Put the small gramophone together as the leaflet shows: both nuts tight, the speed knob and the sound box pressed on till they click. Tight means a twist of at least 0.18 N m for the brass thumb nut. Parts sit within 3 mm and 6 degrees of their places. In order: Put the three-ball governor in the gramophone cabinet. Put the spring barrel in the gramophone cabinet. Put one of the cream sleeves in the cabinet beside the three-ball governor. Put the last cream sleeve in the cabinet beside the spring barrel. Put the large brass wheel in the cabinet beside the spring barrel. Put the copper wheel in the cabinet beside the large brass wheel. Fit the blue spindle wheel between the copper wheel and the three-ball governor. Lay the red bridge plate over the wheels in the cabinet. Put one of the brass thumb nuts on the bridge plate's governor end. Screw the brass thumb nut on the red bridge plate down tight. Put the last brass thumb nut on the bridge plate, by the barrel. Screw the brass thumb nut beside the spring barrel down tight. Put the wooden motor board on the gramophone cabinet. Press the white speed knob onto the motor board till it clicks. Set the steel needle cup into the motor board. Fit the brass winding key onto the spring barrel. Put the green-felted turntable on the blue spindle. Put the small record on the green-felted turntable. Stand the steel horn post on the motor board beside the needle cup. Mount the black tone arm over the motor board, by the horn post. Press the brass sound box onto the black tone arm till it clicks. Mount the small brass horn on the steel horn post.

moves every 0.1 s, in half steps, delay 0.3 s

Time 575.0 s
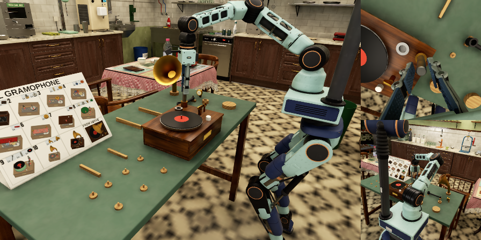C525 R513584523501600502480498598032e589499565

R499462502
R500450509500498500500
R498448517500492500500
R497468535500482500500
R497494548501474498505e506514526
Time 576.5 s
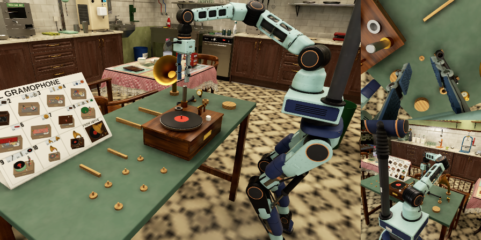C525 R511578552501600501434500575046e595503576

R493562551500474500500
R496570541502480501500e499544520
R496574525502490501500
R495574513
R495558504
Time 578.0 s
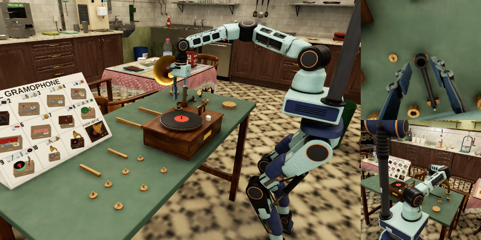C525 R508612570500600502415499552047e593523585

R498520499
R498514499
R500510500
hold
R500502500500500500503
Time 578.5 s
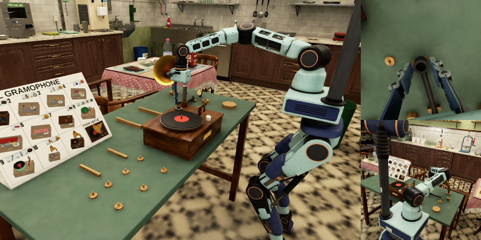C525 R508618570500600502415499552040e592527585

R500500500500500500497
hold
R500500500500500500485
hold
hold
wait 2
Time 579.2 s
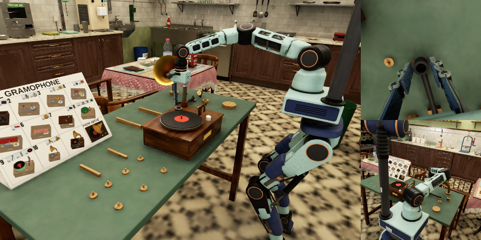C525 R508619570500600502415499552040e592528585

hold
hold
R500500500500500500490
hold
hold
hold
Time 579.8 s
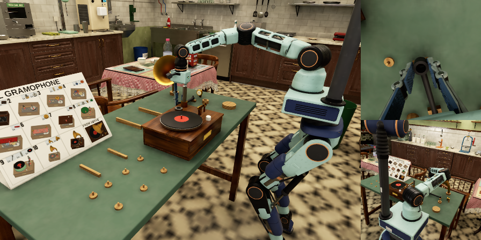C525 R508619570500600502415499552031e592528585

hold
R499496502
R499492502
R499486502
R500482500
R500474500
R501468498501502498500
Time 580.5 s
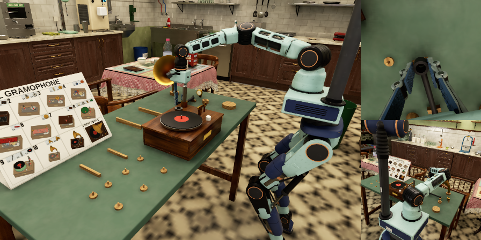C525 R508619570500600501415499552031e592528585

R502462496501506498500e505484498
R501454494500512500500
R506436492500520500500
R507420488500524500500
R507420483501524498500e508458489
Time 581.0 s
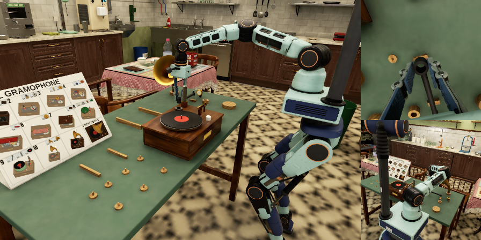C525 R508611570500600502416499554031e593524585

R506428480501524498500
R506442480501528498500
R505454478501532498500
R506468476500532500500
R507478474500532500500
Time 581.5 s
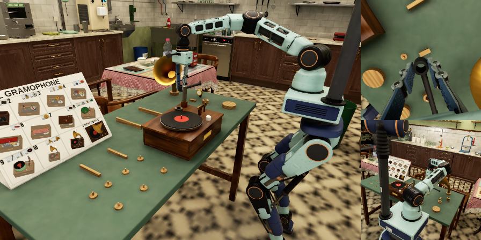C525 R510592566500600502430499571031e595512583

R509482475500532500500e504486493
R507482474500532500500
R507482474498532499500
R507480474498532499500
R507480474501532498500
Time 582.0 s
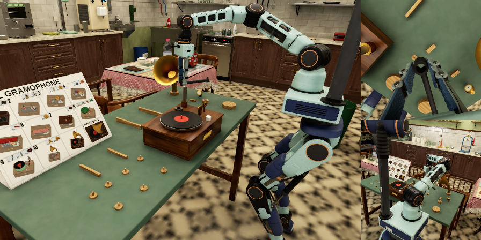C525 R511583559501600502455498589031e597505579

R509482475501532498500
R509482475500532500500
R509482475500532500500e505484491
R509482475500532500500
R507482474498532499500
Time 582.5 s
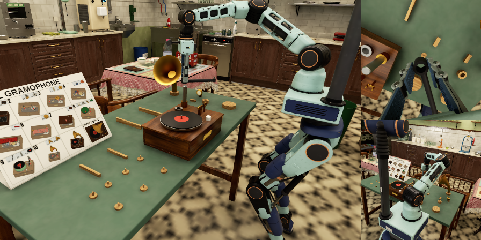C525 R513578552502600502485499599031e597499576

R508482472498532499500
R507484470500532500500
R503486465500532500500
R501492460501532498500
R499498454501534498500e490492476
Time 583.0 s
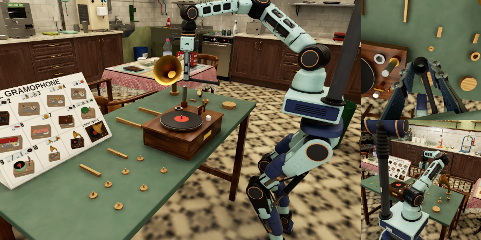C525 R515573545502600500516499599031e599494572

R500500450500532500500
R500500462500522500500
R499498477498514499500
R498500490
hold
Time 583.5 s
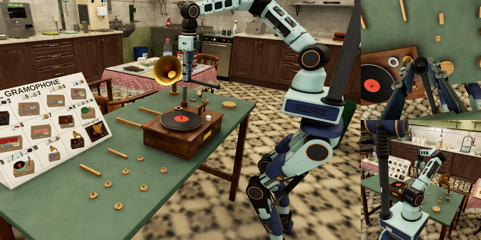C525 R515571534502600500546499589031e597490566

R500500500500500500500
hold
R500498500
R498500495498500499500
R495500488497500496500
R492502482497500494500
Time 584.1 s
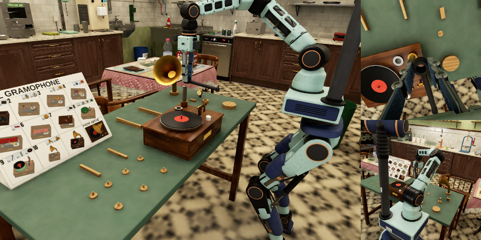C525 R515571531502600500552499586031e596490564

R490502476497500494500
R491504475497500494500
R492504477497500494500
R493506487497500496500
R497506494
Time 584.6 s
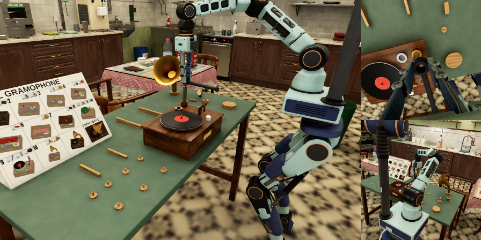C525 R513572526507600497552499586031e592492562

hold
R500500500
hold
hold
hold
hold
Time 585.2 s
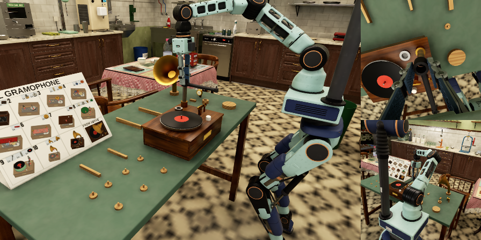C525 R512573524509600496552499586031e589495559

R503502499
hold
R501502498
R500502500499500497500
R500504500
R498504499
R501504498
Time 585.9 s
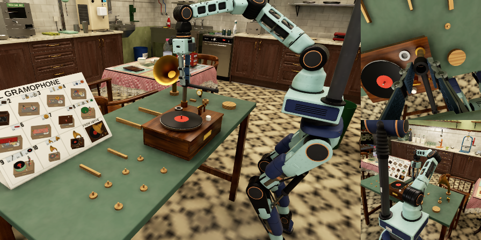C525 R512573524509600496552499586031e589495559

R500506500
R500506500e501508507
R500506500
R502508501
R502510501
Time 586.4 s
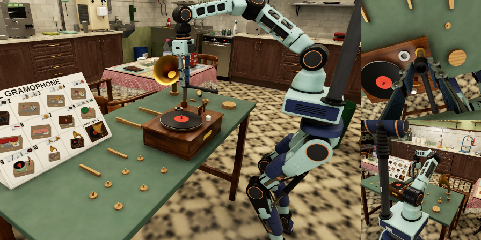C525 R512575524510599496552499586031e588496559

R500510500
R500510500
R500510500
R500510500
R500510500
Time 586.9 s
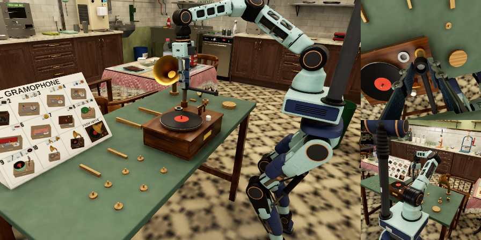C525 R512577524510599496552499586031e588497560

R500510500
R500510500
R500510500
R501510498
R500510500
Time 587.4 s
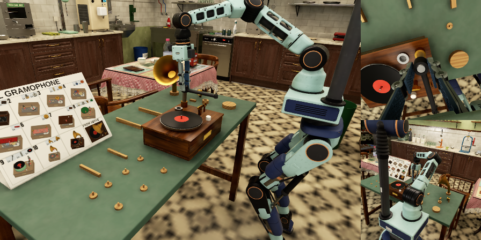C525 R512580524510599496552499586031e587498561

R499512502
R500512500
R501512498
R501510498
R500510500
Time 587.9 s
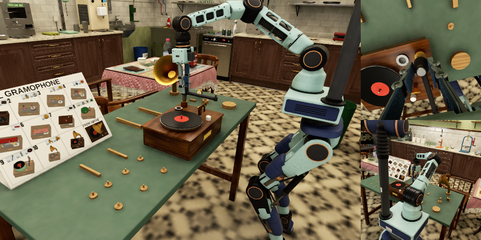C525 R512584524510599496552499586031e587499561

R500510500
R500510500
R500510500
R500510500
R500510500
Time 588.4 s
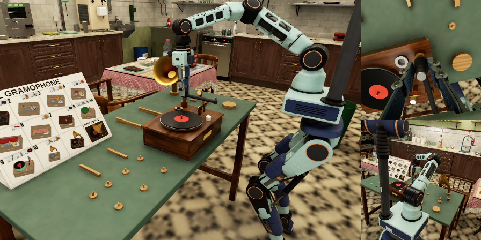C525 R512587524510599496552499586031e586500561

R500510500
R500508500
R500508500
R500508500
R500508500e501508507
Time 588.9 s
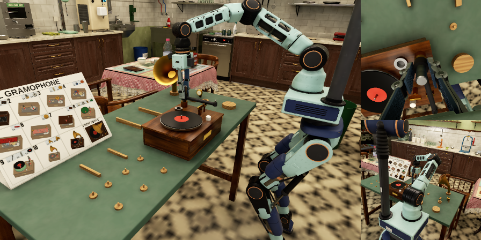C525 R512590524510599496551499586031e586501561

R500506500
R500504500
R500502500
R500504500
R500504500
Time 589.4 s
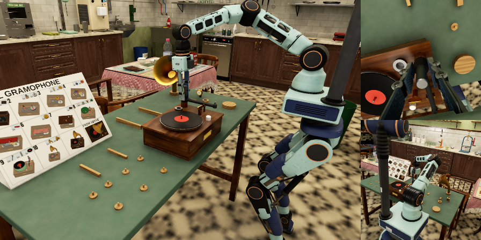C525 R512592524510599496551499586031e585503562

R500506500
R500508500
R500500500
hold
hold
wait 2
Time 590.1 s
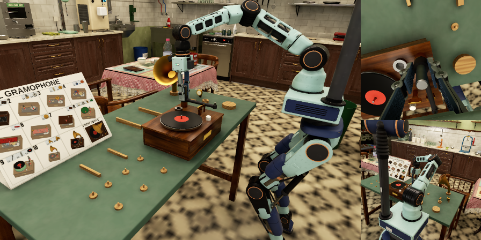C525 R512592524510599495551499586031e585503562

hold
R500500500500500500514
R500500500500500500513
hold
hold
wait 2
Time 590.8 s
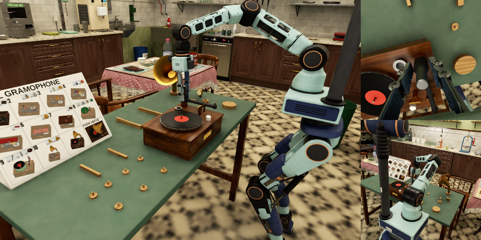C525 R512592524510599496552499586044e585503562

R500480500
R501456503501500503500
R501430503503502504500
R501418503503502504500
R506430514e523470503
R514454533501500503500
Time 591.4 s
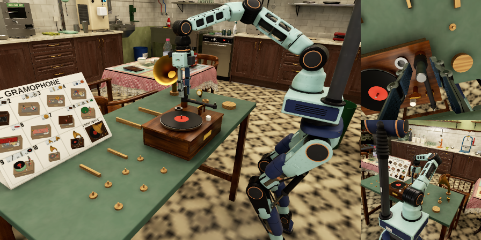C525 R512586524508600496552499586044e587500562

R522484557501500503500
R528504574502500501500
R530512584502500501500e542494545
R528514588
R527512585502500501500
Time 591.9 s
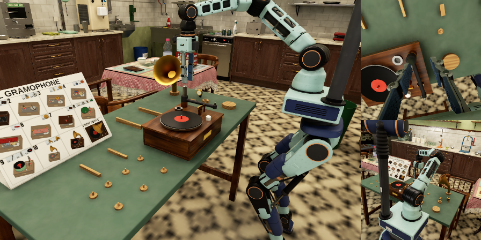C525 R516573533505600498552499585044e595491564

R528512583502500501505
R527514580501500503500e539500537
R527516580
R528518583502502501500
R527518585504502502500e535506532
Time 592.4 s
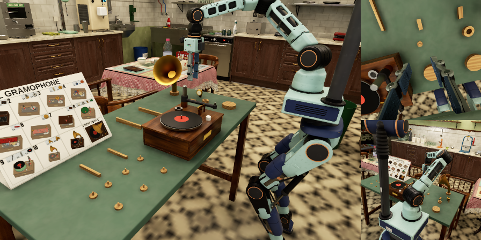C525 R524576557503600499552499585049e606489575

R527520585
R524524583
R518526580
R518526580e518526530
R519526583
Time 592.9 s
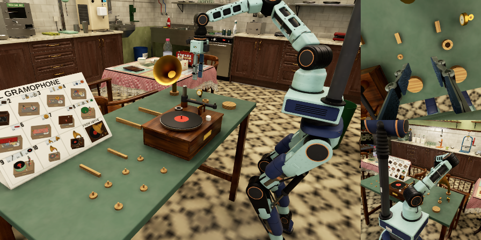C525 R532582580502600500553499585049e617491584

R520528586
R519528583
R520528581
R518530577e511534526
R517534575
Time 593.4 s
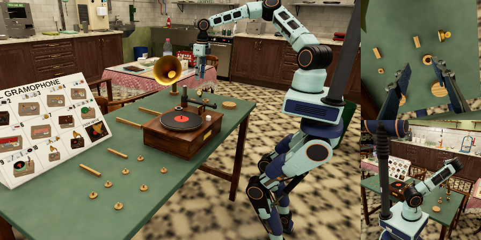C525 R537589603502600500553499585049e621497592

R512550558
R507560538
R502554522
R499536511
R499518502
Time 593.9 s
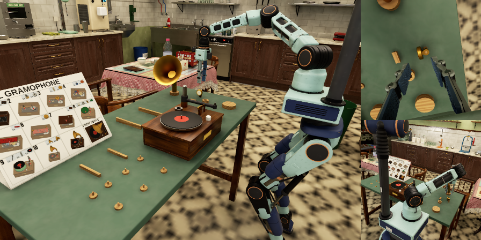C525 R541600621502600499553499585049e623507599

hold
hold
hold
R497510501500500500497
R496520500500500500495
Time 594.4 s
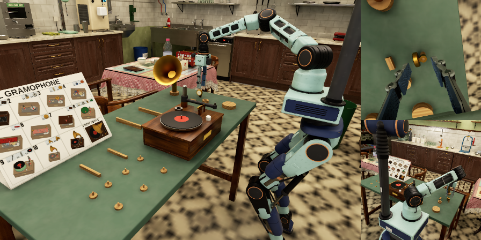C525 R541607624502600500553499585049e622511600

R497528501e498520508
R500528500500500500490
R500526500
R498522499
R498518499
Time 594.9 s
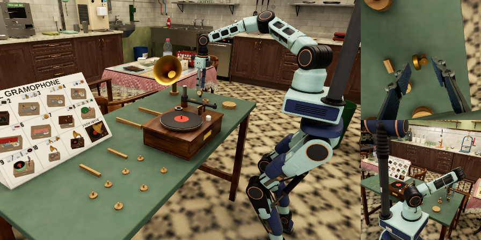C525 R541611624502600500553499585049e621514601

R500512500
hold
hold
hold
R500500500500500500503
